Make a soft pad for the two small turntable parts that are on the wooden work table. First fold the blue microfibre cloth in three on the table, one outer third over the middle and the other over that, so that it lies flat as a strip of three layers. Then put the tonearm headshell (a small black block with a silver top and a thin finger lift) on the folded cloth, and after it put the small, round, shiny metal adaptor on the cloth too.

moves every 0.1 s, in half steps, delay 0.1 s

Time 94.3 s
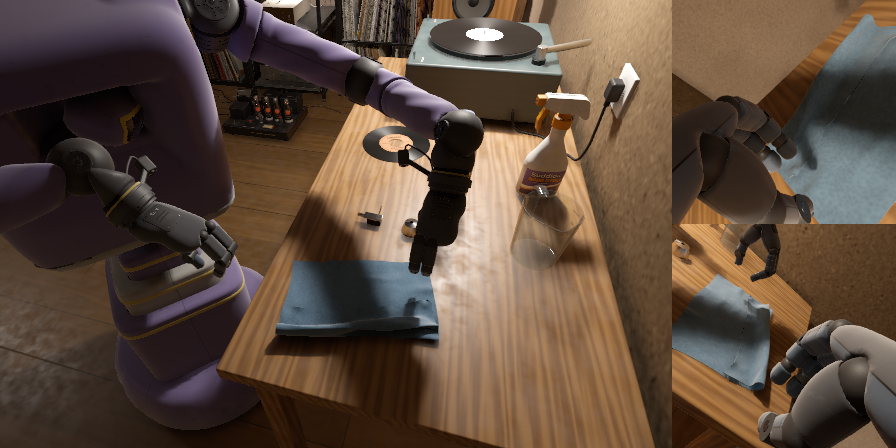C543 R453607347513599496595487472027t517521605i526563606m507563606e363569314 L532625361500600501519499598032t517483605i526435606m507435606e512585452

R537512529502490504500 L496500512500442500500
R537512531502488504500 L496500512500442502500i500499500m500499500
R537512531500488506500 L498500512500440502500
R537512529500490506500 L498500512500440500500
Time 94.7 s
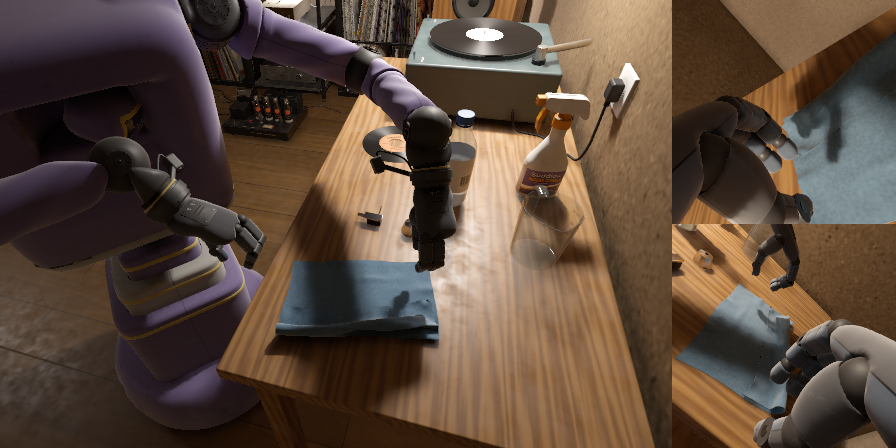C543 R461611354509600498598491480033t517516606i526564607m507564607e371570319 L532626363499600500476499597032t517483605i526436607m507436607e511584459

R537514529502490504500 L498502512500440500500
R535516529502490504500 L496502512500440500500
R535516531500490504500 L496500512500440500500
R535518531500492504500 L496500514500440500500
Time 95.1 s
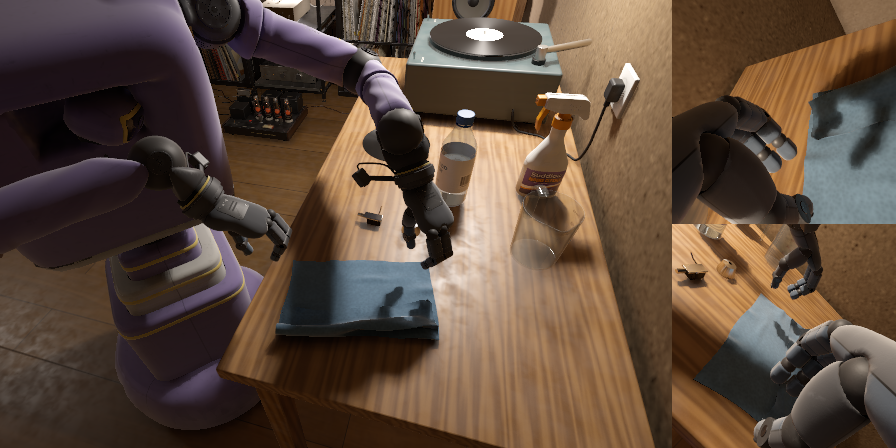C543 R469614360505600500599495488033t517516606i526564607m507564607e380570326 L532627366500600500437500577032t517483605i526436606m507436606e510587459

R533520529 L496500514502442500500
R531522529500496502500 L496502512502442500500
R531522531500494502500 L496500510500442500500
R531522531500494502500 L496500512500442500500
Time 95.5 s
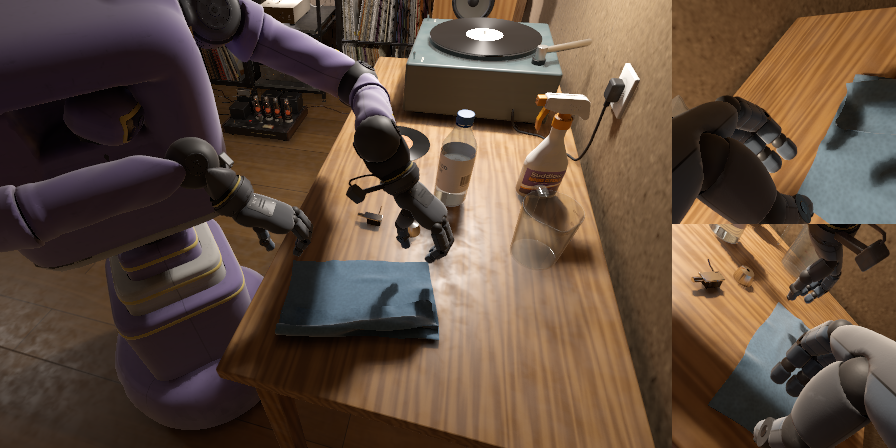C543 R477619367502600500600498492033t517516606i526564607m507564607e387572334 L532627368500600500410500543032t517483605i526436606m507436606e507594454

R529522530500494502500 L496500512500444500500
R520516522500496502500 L496500508500456500500
R512508516 L496500506500470500500
R506502508 L496498504502486500500
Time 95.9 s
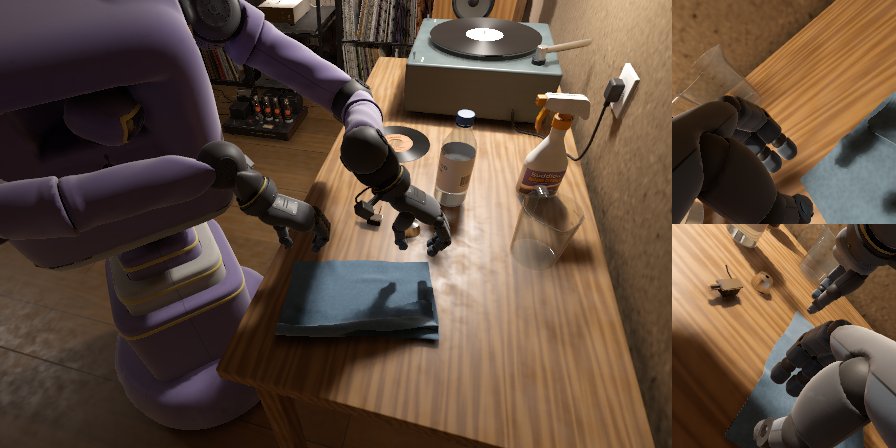C543 R483624372500600500600500495033t517516606i526564607m507564607e392573340 L532628370500600499400500508032t517483605i526436606m507436606e504598447

R500500502500500500500 L498496502502496500500
hold
hold
R498510496 L498512500
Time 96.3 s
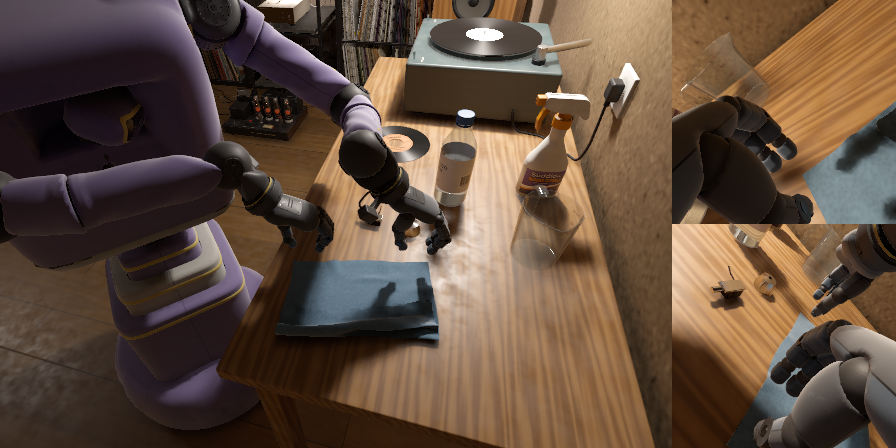C543 R483625373500600500600500496033t517516606i526564607m507564607e392573341 L532628371500600500400500504032t517483605i526436606m507436606e504598447

R498524492e498522506 L498528498
R498536492e494536512 L498540498e494510502
R498542492e494542516 L496544498e494508502
R498532496e496530514 L498532500e494508502
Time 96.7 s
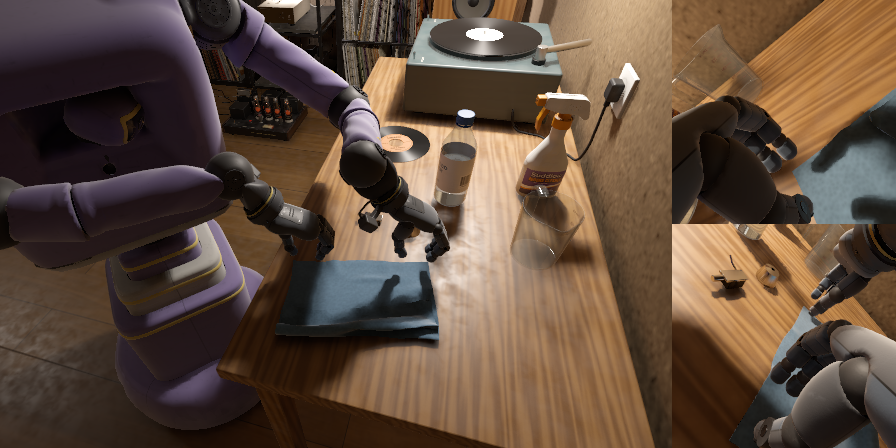C543 R484631371500600500600500495033t517516606i526564607m507564607e391579343 L532635370500600500400500504032t517483605i526436606m507436606e503600447

R498518500e498516510 L498518500
L498506500
R496500502
hold
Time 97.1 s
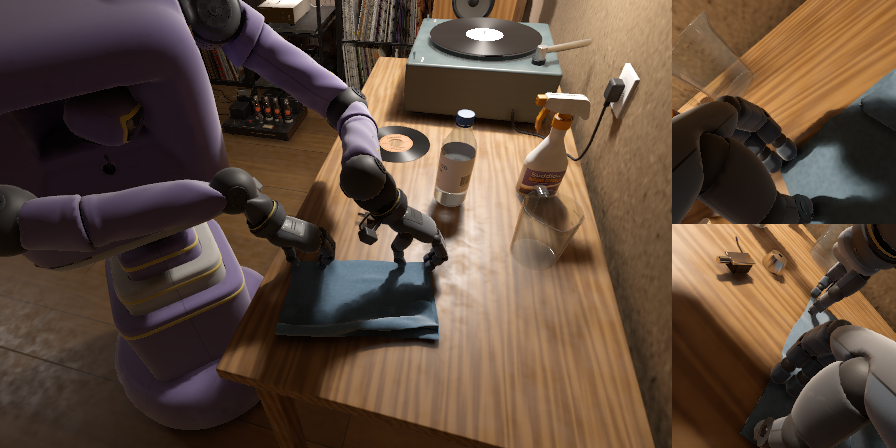C543 R484635371500600500600500495033t517516606i526564607m507564607e391581344 L532638370500600500400500504032t517483605i526436606m507436606e502601447

hold
Lt500501501i500499501m500499501
R498500500
R498502500
R498502500 L496502502
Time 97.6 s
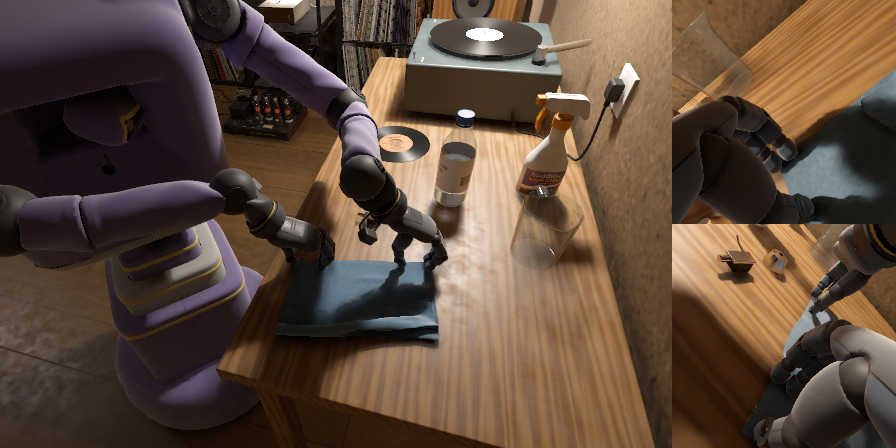C543 R484636370500600500600500495033t517516606i526564607m507564607e391582344 L532638370500600500400500504032t517483606i526436606m507436606e502601447

R498504500
Lt500501500
hold
Ri500501500m500501500
hold
Rt500507500i500495500m500495500 Lt500495500i500505500m500505500
R500502500t500506500 L494502502500500496500t500494500
R502502500t500506500 L490502502500500494500i500505500m500505500
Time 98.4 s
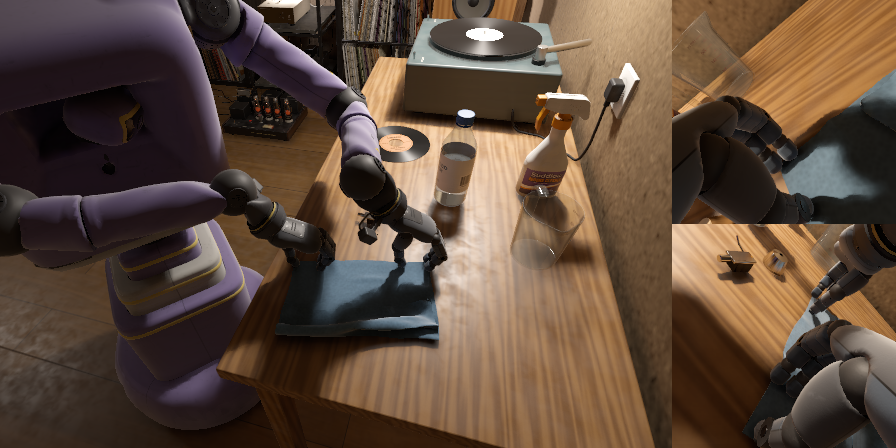C543 R484636371500600500600500495027t517519606i526561606m507561606e391582345 L532638370502600500400502504027t516482606i526439607m507439607e502601447

R504504500t500506500i500495500m500495500 L490502502t500494500i500505500m500505500
R504504500t500505500i500495500m500495500 L490504502t500495500i500505500m500505500
R506502500t500505499i500496500m500496500 L490504502t500495500i500505500m500505500
R506504500t500506499i500495500m500495500 L490504502t500494500i500505500m500505500
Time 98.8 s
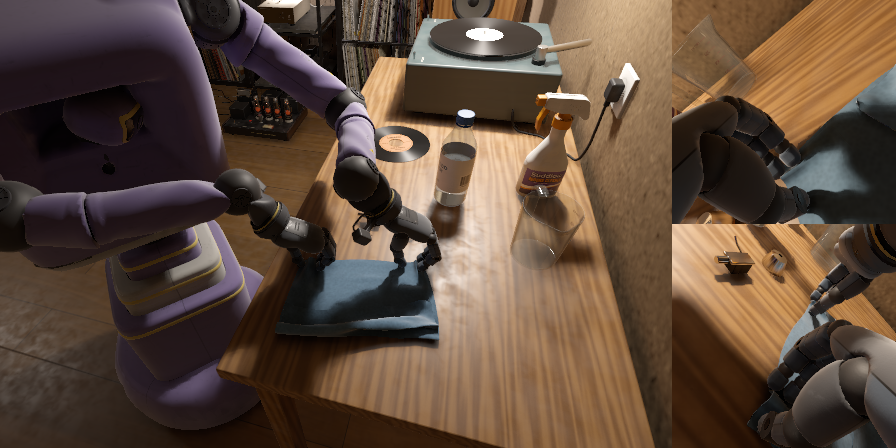C543 R485636371500600500600500495017t516523606i526555606m507555606e392581346 L530638370503600499400503504015t516476606i526445607m507445607e502601447

R506502500t500506499i500496500m500496500 L492504502t501494500i500505500m500505500
R504502498i500496501m500496501 L490504504t501494500i500505500m500505500
R502502498t500504500i500496500m500496500 L490504504t501494500i500505500m500505500
R500502498t500503500i500496500m500496500e500510508 L492504502t500494500i500505500m500505500
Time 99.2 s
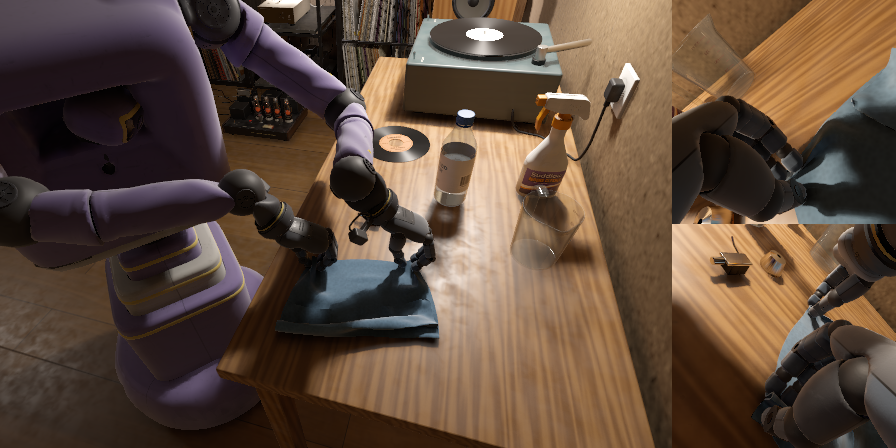C543 R487636370500600500600500495006t516528605i526549606m507549606e393581348 L529638370503600499400503504004t517470606i526451607m507451607e501602448

Rt500504500i500496500m500496500e500512508 L494504502t500494500i500505500m500505500
Rt500504500i500496500m500496500 Lt500493500i500505500m500505500
Rt500504500i500496500m500496500 Lt500493500i500506500m500506500
Rt500505500i500495500m500495500 Lt501496498i500503499m500503499
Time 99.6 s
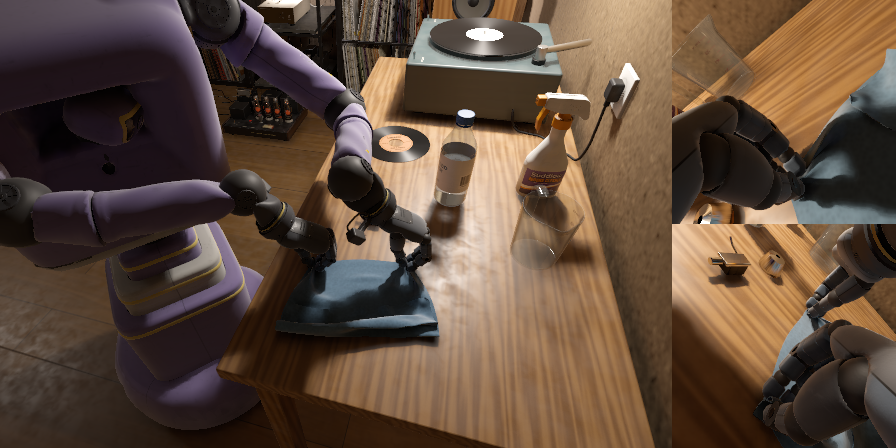C543 R487636370500600500600500495000t516531606i526545606m507545606e393582348 L528638370503600499400503504000t516467607i526454608m507454608e501602448

Rt501505500i500495500m500495500 Lt501484494i500511495m500508497
R496504500t501503499i500499499m500499499 Lt503471488i500518490m500512494
Rt502515495i500491495m500494497 Lt504463483i500523486m500514493
Rt503526489i500484491m500490495
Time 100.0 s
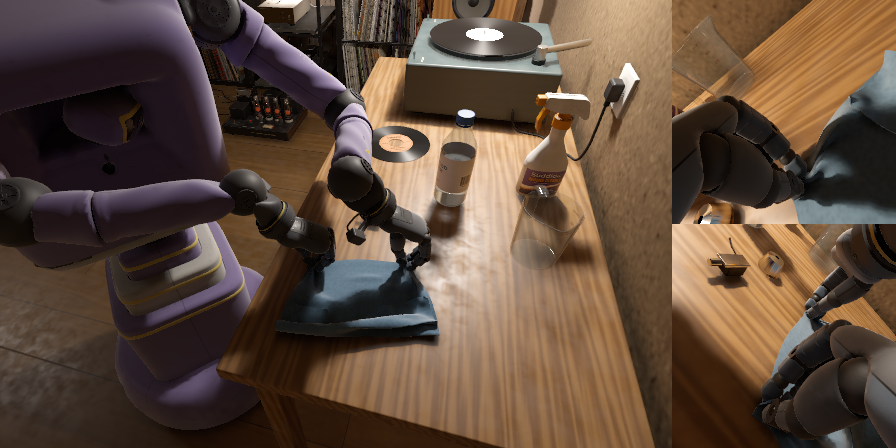C543 R487636370500600500600500495000t516531606i526545607m507545607e393582348 L528638370503600499400503504000t516466607i526456607m507456607e501602448

Rt504532484i500479487m500487494
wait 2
R496502500 L498504502
R496494496 L498496498504502502500
R496482490502502502500 L496484492508504502500
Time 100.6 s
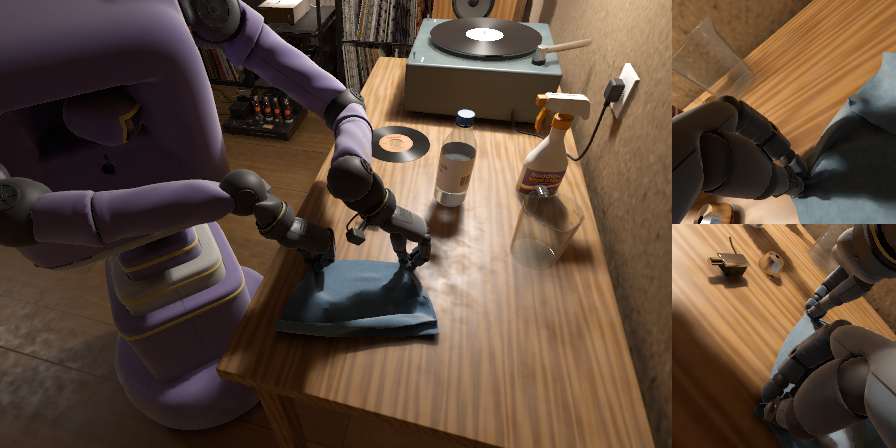C543 R487636370500600500600500495000t516532606i526543607m507544607e393582348 L528638370503600499400503504000t517465607i526456607m507456607e501602447

R496466478508506500500 L496470480514504504500m500513493
R495456470510508500500 L495458470516504504500
R495460466512510500500 L493458466516504502500
R496470472510508500500e496476478 L496468472516504500500
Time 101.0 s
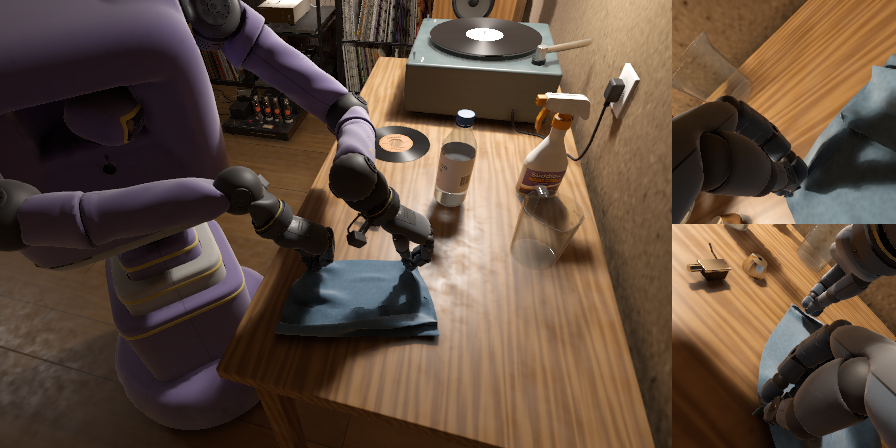C543 R487629365500600506600501491000t516532606i526543607m507543607e392579343 L528632365501600509400500507000t517461606i526459607m507459607e502600437

R496482482506506500500 L498480484
hold
Lt500503500i500497500m500497500
hold
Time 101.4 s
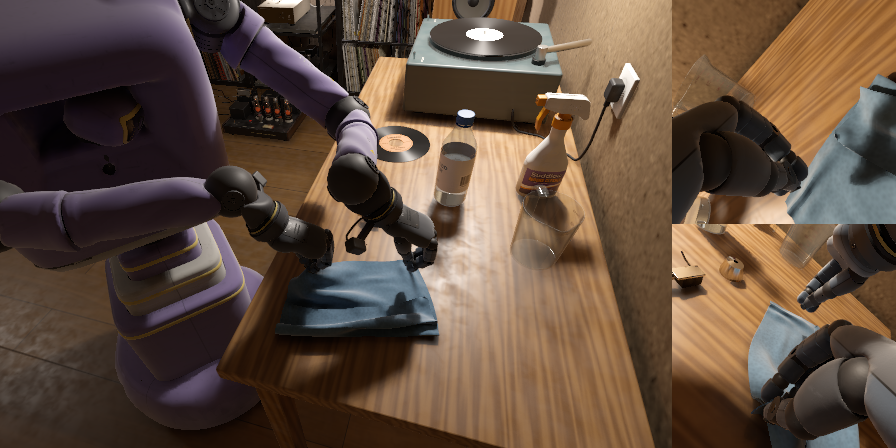C543 R487626362500600510599501487000t516532606i526543607m507543607e391576341 L528629362501599515400500508000t517461606i526459607m507459607e503599433

hold
Lt501495498i500504498m500502499
Lt502486494i500509495m500505497
Lt502484493i500510494m500506497
hold
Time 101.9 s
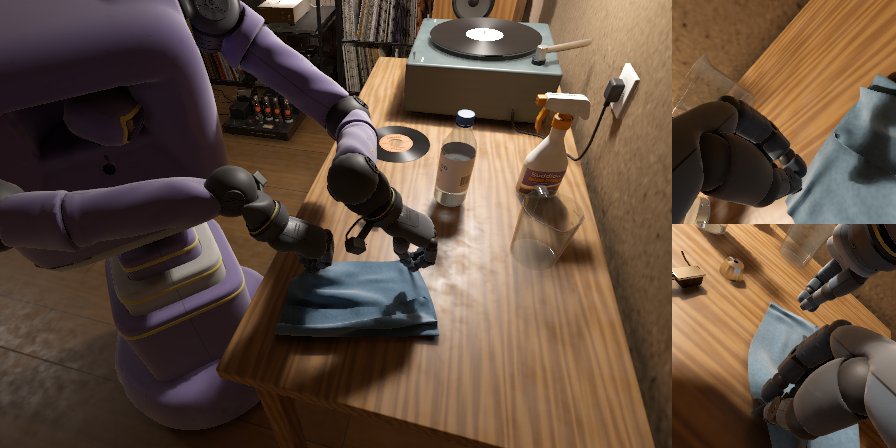C543 R487626362500600510599501488000t516532606i526543607m507543607e391576341 L528629362501599515400500508000t517461605i526458606m507458606e503599433

Lt502482491i500512493m500506497
Lt502481491
Li500513493m500507497
Lt502481491
Lt502482491
Lt502485493i500510494m500505497
Lt502486494i500509495m500504498
hold
Lt502484493i500510494m500505497
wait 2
Lt502483492i500511494
Lt502482492
Lm500506497
hold
Lt502484492m500505497
Lt502485493i500510494
Lm500505498
Lt502482492i500511494m500506497
Li500512493
Lt502483492i500511494
Lt502484493m500505498
Lt502485493i500510495
hold
Lt502487494i500509495m500504498
Lt501488495i500508495
Lt502487495i500509495
Lt502485493i500510494m500505497
hold
Li500509495
L496498506498500498500t501490496i500506497m500501499
L494500516492498496500t500504500i500493500m500492501
L490502526486498494500t500519501i500481501m500481502
L489502534482496492500t501519501i500483500m500478501
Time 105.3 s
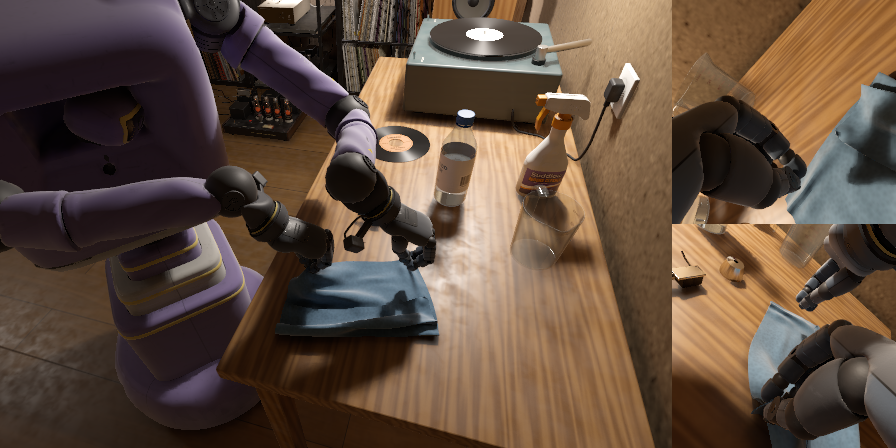C543 R487626362500599510599501488000t516532606i526543607m507543607e391576341 L527629364503599511400502507000t517462605i526454606m507454606e503600438

L489508532482496492500t500520501i500484500m500484500
L492518524486496494500
L494528514494498496500
L496532506
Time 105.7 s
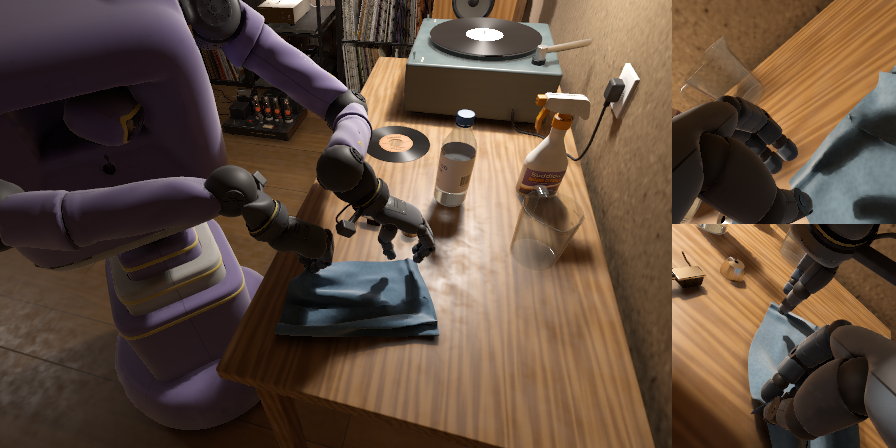C543 R487626362500600510599501488000t516532606i526543607m507543607e391576341 L526633370507600500400507505032t517483606i526435607m507435607e501602447

L498526502
L498516500
L498506500e502498498
hold
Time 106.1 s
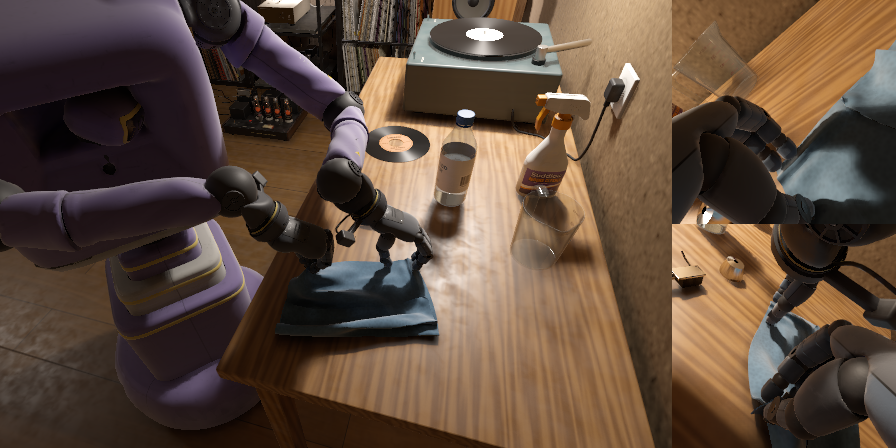C543 R487626362500600510599501488000t516532606i526543607m507543607e391576341 L526638370508600500400508505034t516485606i526435606m507435606e501603447

hold
hold
Lt501501499
hold
L498504502
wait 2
